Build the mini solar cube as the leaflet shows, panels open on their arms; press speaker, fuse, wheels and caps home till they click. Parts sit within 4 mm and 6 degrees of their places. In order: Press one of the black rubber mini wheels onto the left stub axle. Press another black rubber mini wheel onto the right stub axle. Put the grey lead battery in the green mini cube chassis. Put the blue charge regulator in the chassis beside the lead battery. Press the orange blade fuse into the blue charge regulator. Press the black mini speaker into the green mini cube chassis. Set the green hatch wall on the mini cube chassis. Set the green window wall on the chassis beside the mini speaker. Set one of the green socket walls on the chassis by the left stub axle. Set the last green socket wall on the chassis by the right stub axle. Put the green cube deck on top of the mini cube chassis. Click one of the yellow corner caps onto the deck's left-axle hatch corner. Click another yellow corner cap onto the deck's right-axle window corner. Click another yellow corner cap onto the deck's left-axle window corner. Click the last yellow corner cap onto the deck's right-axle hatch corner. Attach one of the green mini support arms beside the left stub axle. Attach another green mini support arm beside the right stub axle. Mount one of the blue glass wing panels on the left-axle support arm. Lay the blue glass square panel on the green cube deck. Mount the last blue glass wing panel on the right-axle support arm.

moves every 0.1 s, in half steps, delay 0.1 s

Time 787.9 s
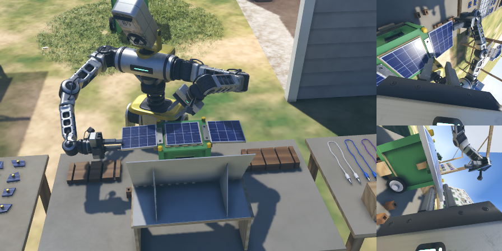C537 R429771576600498506498400499022e361744638 L482730576441577526430436532030e549718617

R432490507
R450484505
R467480498
R480478492500500500538
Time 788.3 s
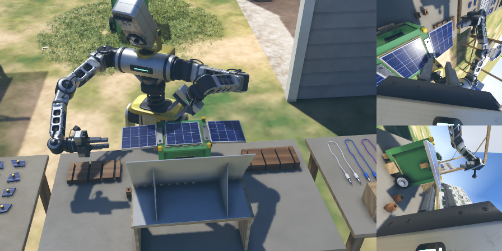C537 R412769577600497506497400499022e356743640 L482730576441577526430436532030e549718617

R487480492
R493484493
R497490495
R498496497
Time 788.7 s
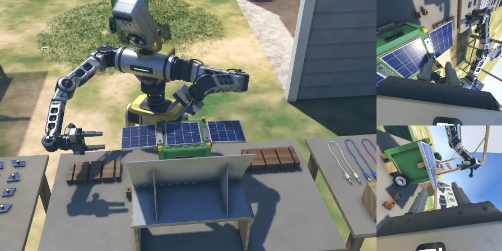C537 R409765575600498506498400499060e357742640 L482730576441577526430436532030e549718617

hold
hold
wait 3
R502502499
hold
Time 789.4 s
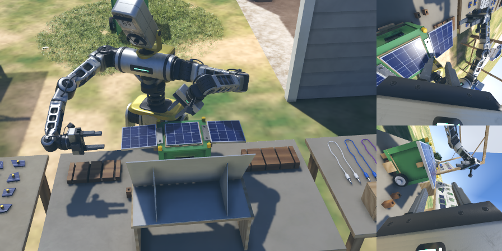C537 R408764575600497506497400499060e357742640 L482730576441577526430436532030e549718617

hold
hold
hold
hold
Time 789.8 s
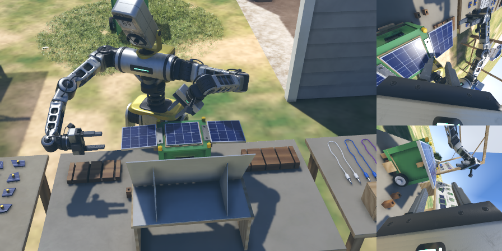C537 R409764575600497506497400499060e358743640 L482730576441577526430436532030e549718617

hold
hold
hold
hold
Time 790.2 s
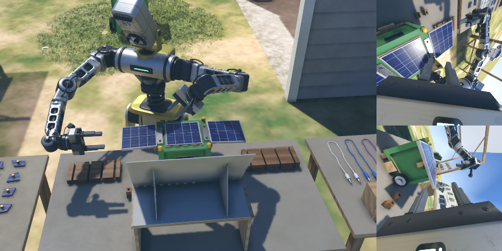C537 R409764575600497506497400499060e358743640 L482730576441577526430436532030e549718617

done
